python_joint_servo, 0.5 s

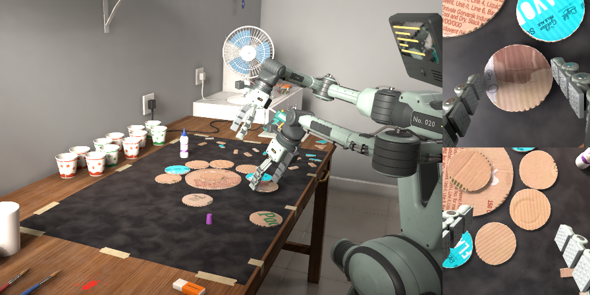R joints 96 96 -77 120 -99 84 39, 475 -471 126, 46 -12 -88, -25 -97 0, 100. L joints 91 -1 -90 91 -100 64 23, 474 -260 25, 15 -44 -88, -95 -32 0, 84. Torso joints 230. Camera 1095 850 508, -38 -88 -29, -92 39 2
right.servo_j([1.677, 1.674, -1.347, 2.100, -1.723, 1.474, 0.676])
right.gripper.move(0.100)
left.servo_j([1.581, -0.017, -1.574, 1.584, -1.744, 1.112, 0.398])
left.gripper.move(0.084)
torso.move(0.230)

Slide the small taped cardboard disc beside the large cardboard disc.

left.servo_j([1.530, -0.063, -1.517, 1.386, -1.566, 1.125, -0.114])
left.gripper.move(0.076)
